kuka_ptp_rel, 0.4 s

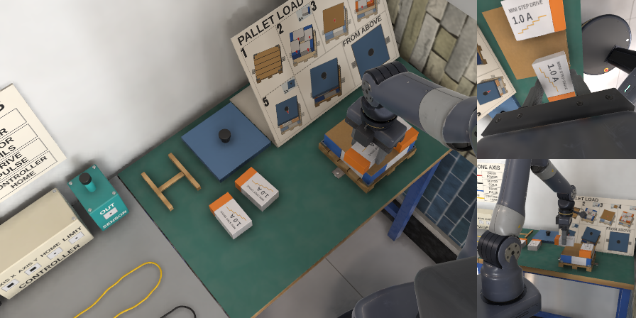R joints -12 27 99 0 54 66, 446 81 130, 0 0 -100, -81 -59 0, 53. Torso joints 530. Camera -82 361 1108, 49 -1 -87, -14 -99 -7

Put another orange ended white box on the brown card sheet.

PTP_REL {A1 3.47, A2 1.19, A3 -1.44, A4 0.18, A5 0.33, A6 0.34}
GRIP(42.9)
